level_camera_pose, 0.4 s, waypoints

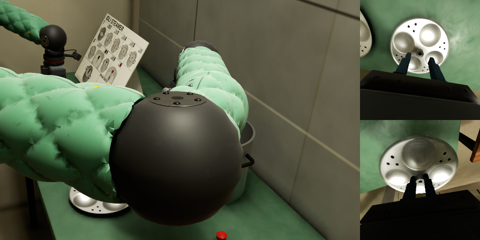R -14 478 781, -36 93 -12, 31 0 -95, 21. L -388 639 1352, 0 100 0, 48 0 -88, 46. Base. Camera 1485, 3 46 89, 100 -7 0
R497619445464593488531500405021 L403660588500600500548500412046 B500500500

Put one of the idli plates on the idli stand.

R519615477469593479555500416000
